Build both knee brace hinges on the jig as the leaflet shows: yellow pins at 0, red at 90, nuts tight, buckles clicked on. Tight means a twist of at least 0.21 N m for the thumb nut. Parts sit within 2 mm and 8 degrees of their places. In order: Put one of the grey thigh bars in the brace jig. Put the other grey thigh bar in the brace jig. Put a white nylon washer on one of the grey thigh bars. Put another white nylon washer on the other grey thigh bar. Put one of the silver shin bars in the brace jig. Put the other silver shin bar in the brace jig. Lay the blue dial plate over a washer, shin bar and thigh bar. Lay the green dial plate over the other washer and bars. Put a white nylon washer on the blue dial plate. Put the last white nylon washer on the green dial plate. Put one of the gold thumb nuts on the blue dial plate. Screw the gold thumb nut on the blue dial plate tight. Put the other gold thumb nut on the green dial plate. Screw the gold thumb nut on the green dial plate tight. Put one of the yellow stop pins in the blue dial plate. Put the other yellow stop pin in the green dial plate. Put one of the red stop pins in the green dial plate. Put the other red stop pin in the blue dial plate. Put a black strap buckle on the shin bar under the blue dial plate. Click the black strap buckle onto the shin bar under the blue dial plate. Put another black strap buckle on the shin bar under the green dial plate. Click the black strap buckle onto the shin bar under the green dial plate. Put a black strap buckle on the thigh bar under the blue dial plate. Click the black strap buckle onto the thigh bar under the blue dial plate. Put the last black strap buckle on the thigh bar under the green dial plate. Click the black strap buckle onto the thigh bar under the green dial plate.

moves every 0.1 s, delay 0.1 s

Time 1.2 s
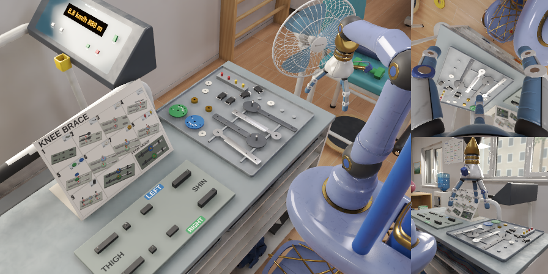C546 R608723520500600500436500423142t500418647i571541647m429541647e619642440

hold
R496501502
R490504504500501500500
R480508508500502500500
R471512511500502500500
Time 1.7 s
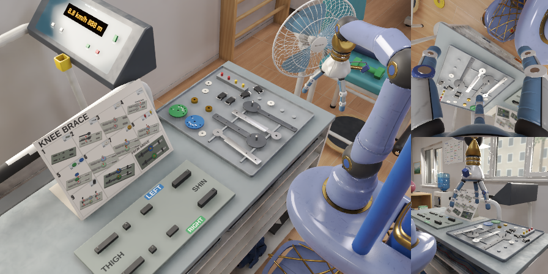C546 R605725521500600500435500424142t500418647i571541647m429541647e619642442

R465515515500502500500
R462516517500503500500
R461516518501503501500
R461515517501503501500
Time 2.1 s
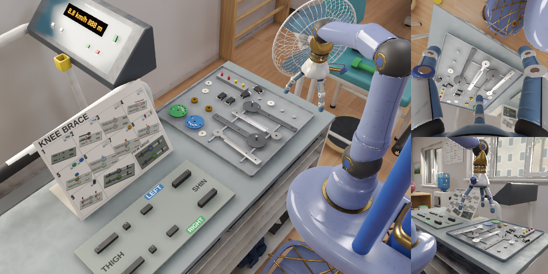C546 R590731527501600499432500427142t500418647i571541647m429541647e614642452

R461515515500503501500
R460516515501503501500
R460516515501503501500
R460516515501503501500
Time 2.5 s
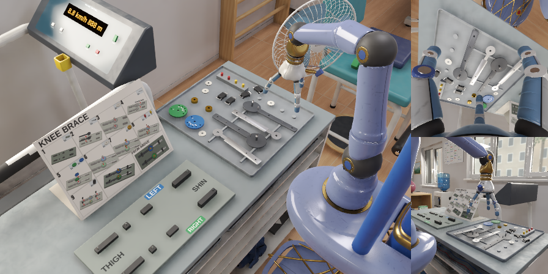C546 R572738534500600499429500430142t500418647i571541647m429541647e607644464

R460516516500503501500
R462516516500503500500
R463516515501503500500
R464516514501503501500
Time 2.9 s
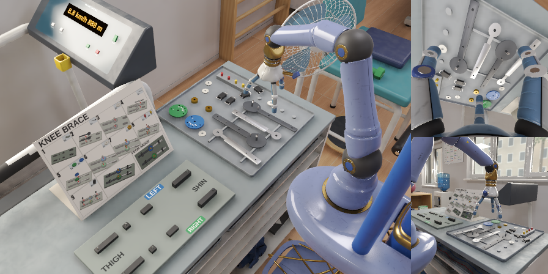C546 R555745541501600499426500433142t500418647i571541647m429541647e597650476

R470513513
R479509510501501501500
R488505506501501501500
hold
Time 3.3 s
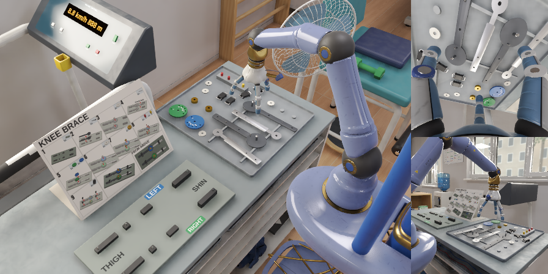C546 R544751546500600499424500435142t500418647i571541647m429541647e589656484

hold
hold
hold
hold
B500503500
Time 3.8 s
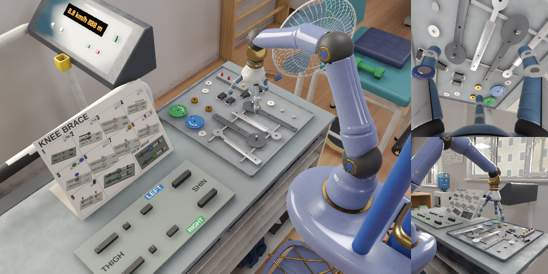C546 R543751546500600500424500436142t500418647i571541647m429541647e588657484

B500512500
B500523500
B500533500
B500541500
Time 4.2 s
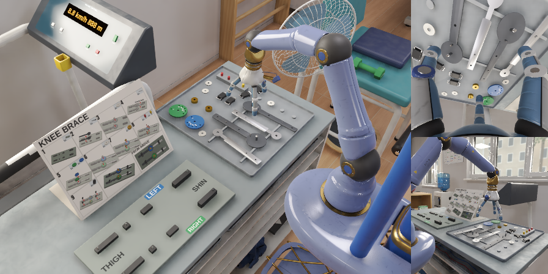C546 R540751542500600500424499435142t500418647i571541647m429541647e585657480

B500545500
B500546500
B500546500
B500542500
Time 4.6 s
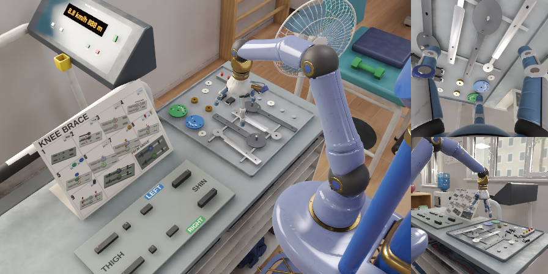C546 R527751527500600500424500435142t500418647i571541647m429541647e573657466

B500535500
B500524500
B500512500
hold
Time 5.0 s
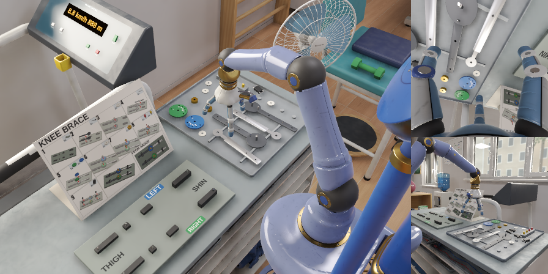C546 R518751516500600500424500435142t500418647i571541647m429541647e563657455

hold
hold
R499500499
R497500493500501500500
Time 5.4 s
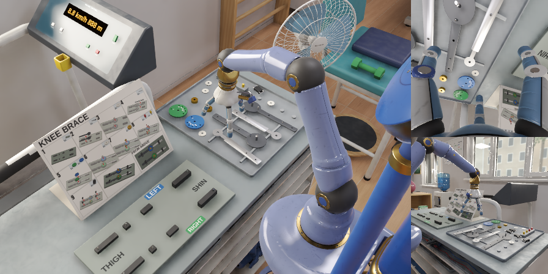C546 R517751515500600500424500435142t500418647i571541647m429541647e562657454

R494500486500502500500
R489500477500504500500
R485501470500505500500
R482501465500505500500
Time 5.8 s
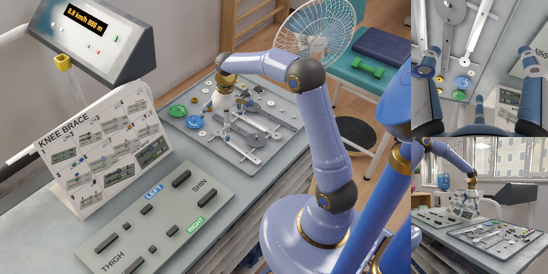C546 R514751509500600500421500438142t500418647i571541647m429541647e562655451

R481501461500506500500
R482500460499506500500
R482501460499506500500
R481501461499506500500
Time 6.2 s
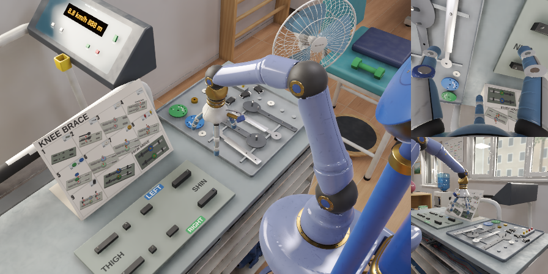C546 R507751493500600500416500445142t500418647i571541647m429541647e561652443

R480501461500506500500
R480501461500506500500
R480501462499506500500
R480501462499506500500
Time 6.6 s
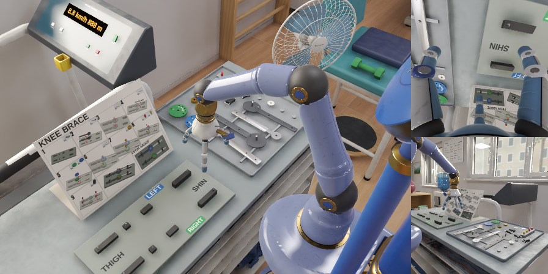C546 R498752476500600501411500453142t500418647i571541647m429541647e559650436

R480501462499506500500
R482501464500505500500
R484501468500505500500
R487501475499504500500
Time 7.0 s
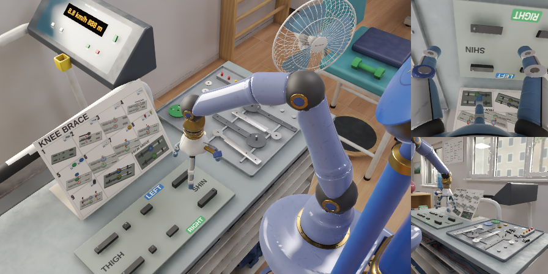C546 R490753459500600500408500462142t500418647i571541647m429541647e556650431

R491500482499502501500
R495500491500501501500
hold
hold
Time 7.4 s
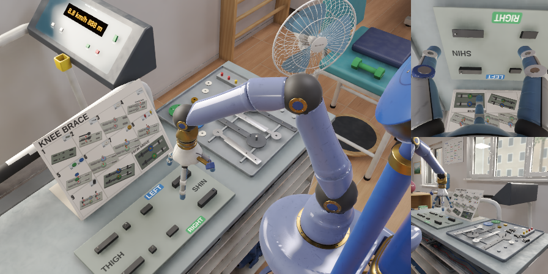C546 R486753451500600500406500466142t500418647i571541647m429541647e555651429

hold
R495497502501500502500
R487495504503500504500
R478492508505500506500
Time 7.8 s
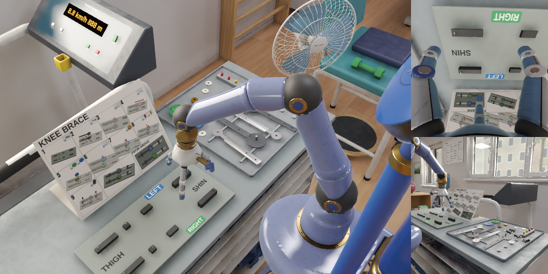C546 R485752451498600501406499466142t500418647i571541647m429541647e555651429

R471489510507500508500
R466488512508500509500
R463487512509500510500
R461487513510500511500
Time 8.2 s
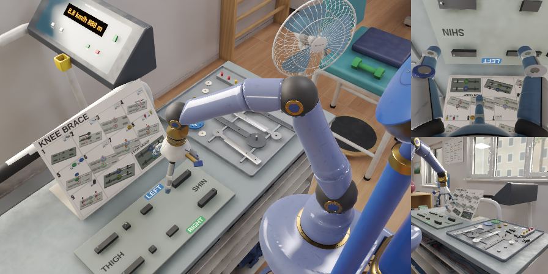C546 R473748456488599510407492465142t500418647i571541647m429541647e552652428

R461486512510500512500
R462486512509500512500
R463486512509500511500
R465488511509500510500
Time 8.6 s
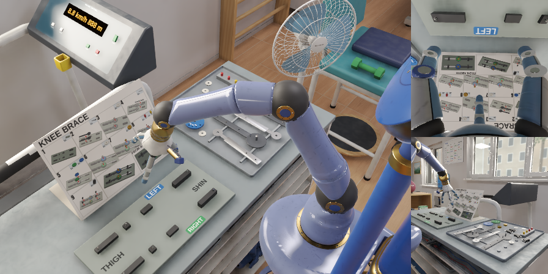C546 R455742461472593523409482464142t500418647i571541647m429541647e547655427

R467489510509500510500
R474491508507500508500
R481494506505500506500
R491497503
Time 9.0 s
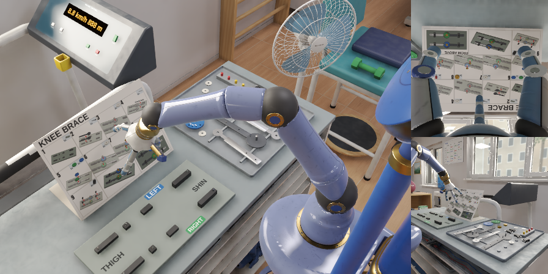C546 R441737466461586533411475461142t500418647i571541647m429541647e541658425

hold
hold
R500500500
R501500501t500501500i499500500m501500500
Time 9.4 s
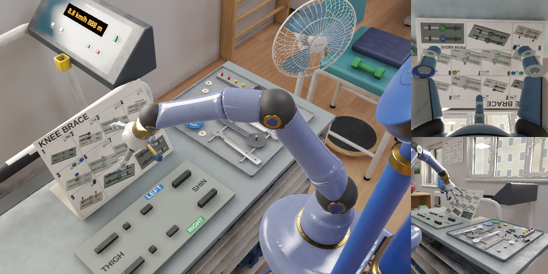C546 R439736467459584535412473461142t500418647i571541647m429541647e540659425

R507502502499499499500
R515504504498498498500t500502500i498499500m502499500
R525505507498497496500t500503501i496498502m504498502
R534507510497496493500t500510503i487492504m513492504
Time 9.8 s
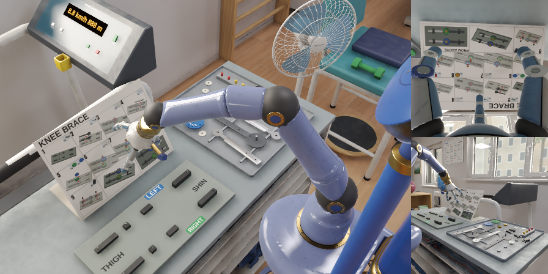C546 R443737468460585533412474459142t500420647i569540647m431540647e542658426

R540508511496496492500t500504500i497498500m503498500
R542510511495496492500i500500498m500500498
R542511510495496492500t500499498i503501497m497501497
R542512510496496491500t500502499i500500498m500500498
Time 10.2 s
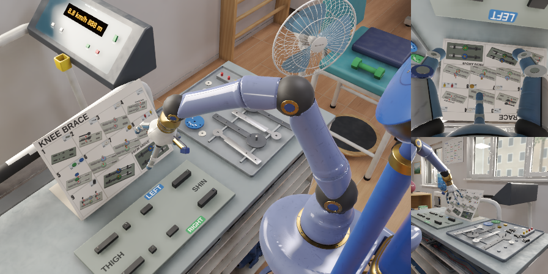C546 R461742472467591526413481455132t500425647i564537648m436537648e551653430

R541511511496495491500t500504499i497498499m503498499
R540510512495495491500t500505500i496498500m504498500
R538510517495495492500t500504500i495498500m505497500
R536509522496495493500t500506500i495497500m505497500
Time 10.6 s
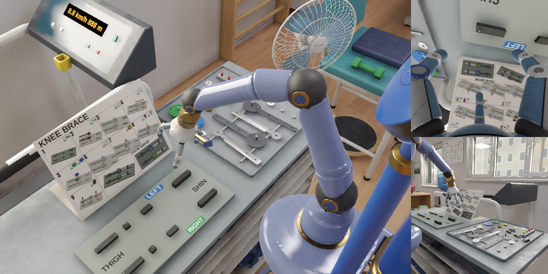C546 R479747477477596518414489449124t500430647i561535647m439535647e558650433

R533508527497495494500t500509500i496497500m504497500
R532507529497494495500t500509500i494496500m506497500
R531508531497494495500t500507500
R531508532498494495500t500506500i494497500m506497500
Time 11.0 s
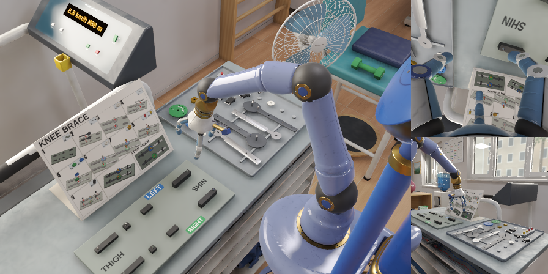C546 R493751489484598511419493442108t500440647i555531646m445531646e562650439

R531509531498494495500t500505500i495498500m505497500
R532508531497494495500t500506500i494496500m506496500
R532508532497494495500t500506500i495497500
R532509531498494495500t500506500i494496500m506496500e502507517
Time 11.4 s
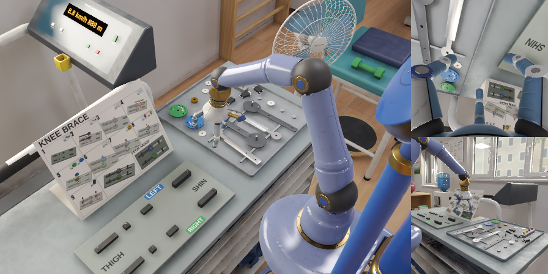C546 R507754503490599506424496435094t500447647i548528646m452528646e564652447

R532509531498494496500t500506500i491495500m509495500
R531509530498494496500t500506500i494497500m506497500
R530510530498494496500i495498500m505498500
R527512529498495496500t500505500i496498500m504498500
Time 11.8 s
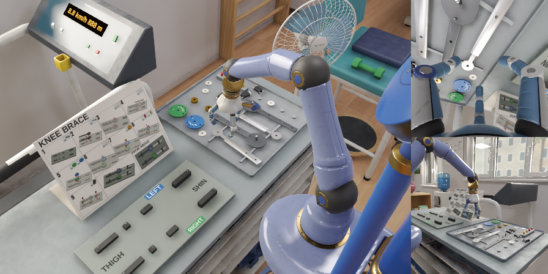C546 R521759516496600502430498428077t500454647i541523646m459523646e566656455

R524516526499497497500t500505500i496497500m504497500
R521520521500498498500t500505500i496497500m504497500
R515518515t500504500i496497500m504497500
R509514510t500503499i496498499m504498499
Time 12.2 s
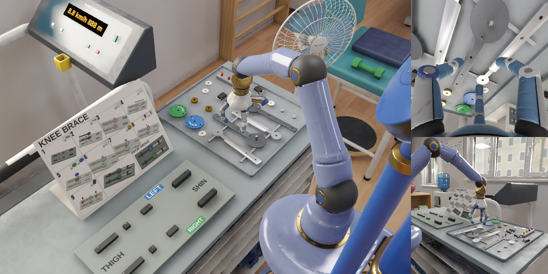C546 R531766526500600500434499425067t500460647i536521647m464521647e567662464

R505508505t500510498i488493497m512493497
Rt500502500i498499500m502499500
R500500500t500498501i501501501m499501501
hold
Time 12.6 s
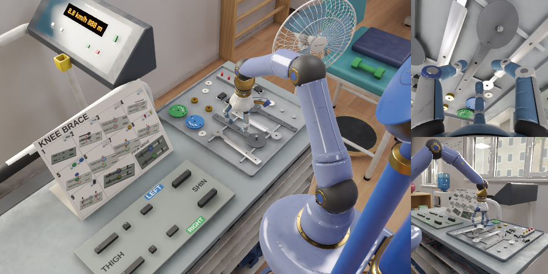C546 R533769528500600500434500425052t500465646i530517645m470517645e567664467

hold
R500502499
R500505499
R501506500
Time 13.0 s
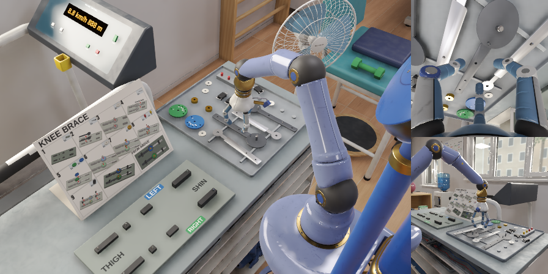C546 R532770528500600500434500425060t500462647i532519646m467519646e567664467

R501505500
R501505499
R501505499
R501505500
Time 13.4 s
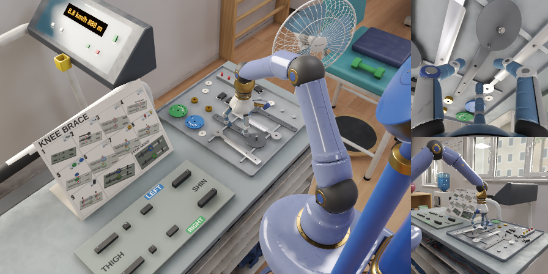C546 R533772528500600500434500425060t500462647i533519646m467519646e567665468

R500505500
R500506500
R500506500
R501506500
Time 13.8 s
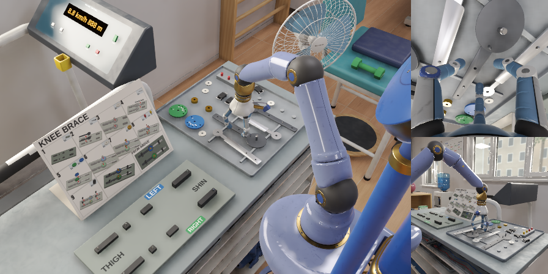C546 R533775528500600500434500425060t500462647i533519646m467519646e567666469

R501505500
R500505500
R500505500
R500504500
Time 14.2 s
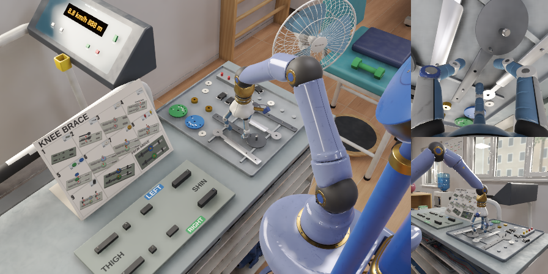C546 R533777528500600500434500425060t500462647i533519646m467519646e566667470

R500503500
R500502500
R500502500
R500502500
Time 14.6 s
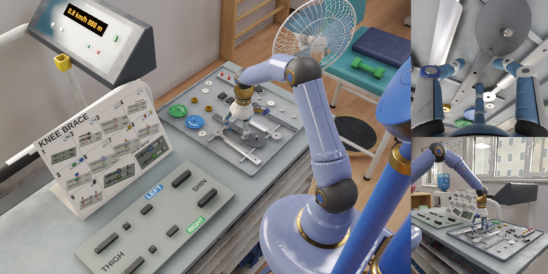C546 R533779528500600500434500425060t500462647i533519646m467519646e566667470

R499502500
R499502499
R500502499
R500502500
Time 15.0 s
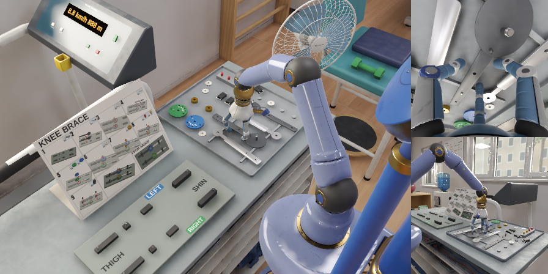C546 R533780528500600500434500425060t500462647i533519646m467519646e566668471

R500502500
R500503500
R500503500
R500500500
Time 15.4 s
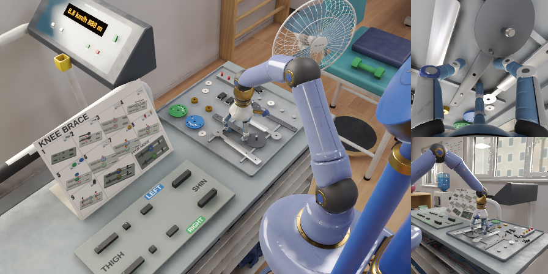C546 R533780528500600500434500425060t500462647i532519646m467519646e566668471

Ri501500501
hold
Ri501501501
R500500500
Ri502501500
hold
R500499500
R500498500t500504500i497498500m503498500
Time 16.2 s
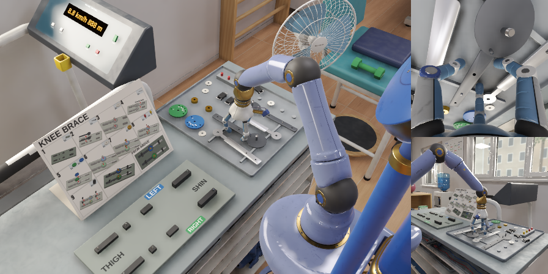C546 R533780528500600500434500425060t500462647i533519647m467519646e566668471

Rt500505500i496498500m504498500
Rt500505500i496498500m504498500
Rt500505500i496498500m504498500
Rt500505500i496498500m504498500
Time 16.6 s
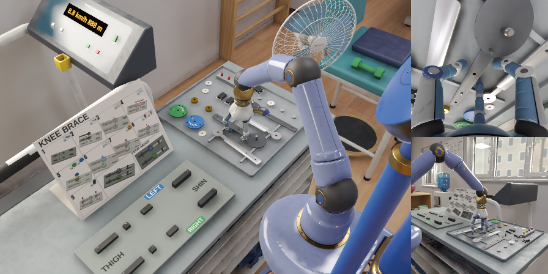C546 R533780528500600500434500425052t500466647i530518647m470517646e566668471

Rt500505500i496498500m504498500
Rt500505500i496497500m504498500
Rt500505500i496497500m504498500
Rt500503500i496497500m504498500
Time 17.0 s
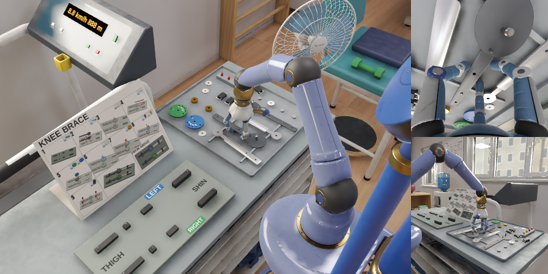C546 R533780528500600500434500425042t500472647i526515646m475515646e566668471

Rt500499500i496498500m504497500
Ri500501500m504497500
Ri501500500m504497500
Rm504497500
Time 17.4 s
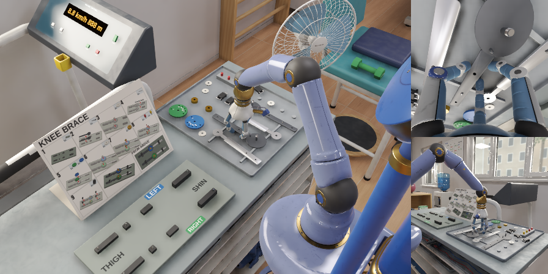C546 R533780528500600500434500425036t500473647i522513647m479513647e566668471

Rm505496500
Rm505496500
Rm506496500
Rt500503499i498499499m503497498
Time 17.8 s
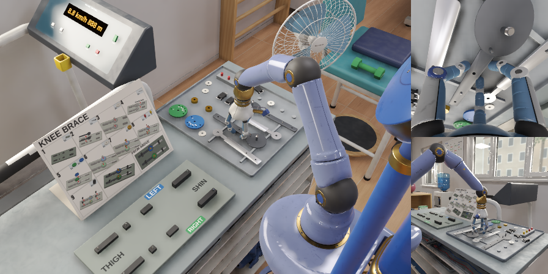C546 R533780528500600500434500425035t500472647i524513647m482511648e566668471

Rt500510497i490494496m510493494
Rt500516494i483490492m516489490
Rt500518493i481489491m518487488
Rt500518492i488491493m514486490
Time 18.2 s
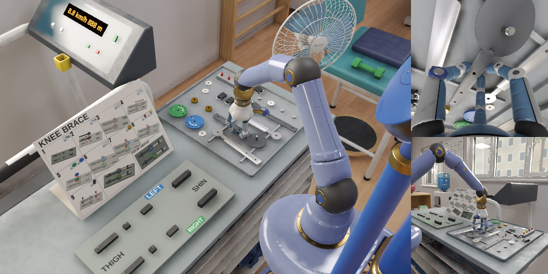C546 R533780528500600500434500425023t500474647i515511643m490510645e566668471

Rt500520491i494491496m510486492
Rt500518492i498492498m503486495
R500498500i499491498m502485496
R500496500
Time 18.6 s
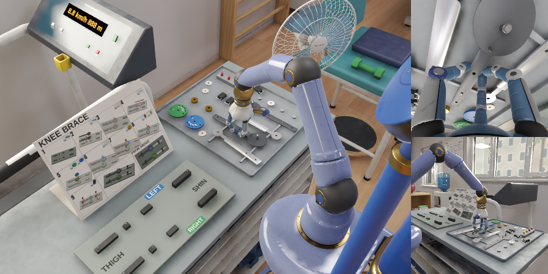C546 R533780528500600500434500425018t500473647i511509642m495509642e566668471

R500493499t500519492i498490497m501484495
R500490499
R501486500i499490498m500483496
R501483501
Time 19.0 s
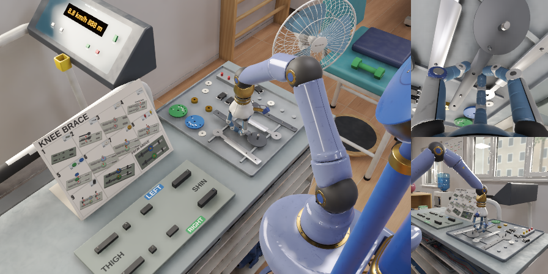C546 R533776528500600500434500425018t500473647i511509642m494509643e566667470

R500482500
R499482499i500490497m500483495
R500485499
R500489500t500521491i501489497m499484496
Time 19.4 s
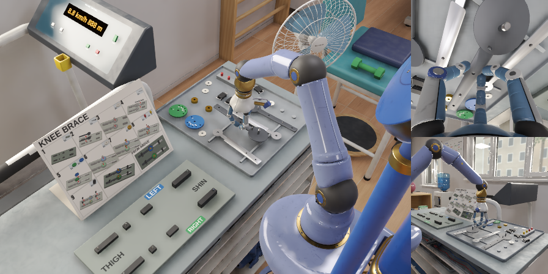C546 R533769528500600500434500425019t500472647i511508643m493508643e568664467

hold
hold
R500500500499499499500i502489498
R497499497499498500500
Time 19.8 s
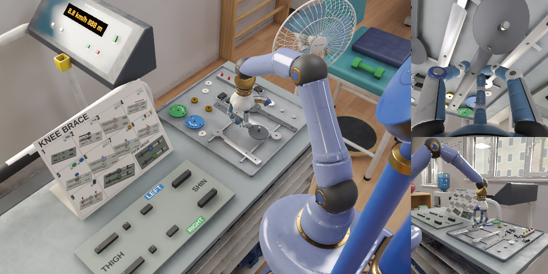C546 R533767528500600500434500425019t500472647i512508643m493508643e568663466

R492499492500496500500
R487498487500493500500
R483498484500491500500
R481498481500490500500
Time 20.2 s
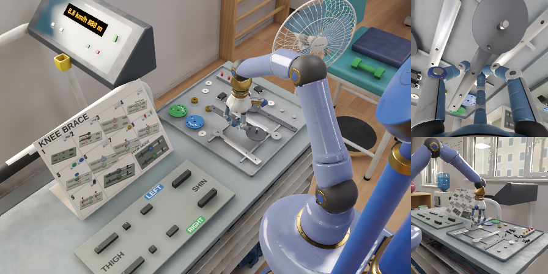C546 R529767524500600499440499420019t500472647i512507643m494508643e567662465

R478498479500489500500
R477497478500488500500
R478497478500488500500t500522490m499485497
R478497479500488500500
